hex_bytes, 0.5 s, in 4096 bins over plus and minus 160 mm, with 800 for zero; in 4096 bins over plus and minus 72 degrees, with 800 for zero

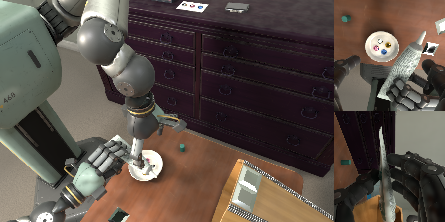R -169 535 336, 67 -1 75, -3 -100 2, 11, tips 0 -21 144, 23 6 146, 0 7 146, -23 9 147. L -83 491 322, -1 100 1, -43 1 -90, 88, tips 0 57 145, 23 -103 129, 0 -49 146, -23 -103 129. Camera 698, -6 75 66, 100 8 0

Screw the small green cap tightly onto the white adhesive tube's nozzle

8018008047FA8007BCFFF8008008008008008008008008008008008008895898797EB80E4DF93480076E8038008008008008DF800800800800
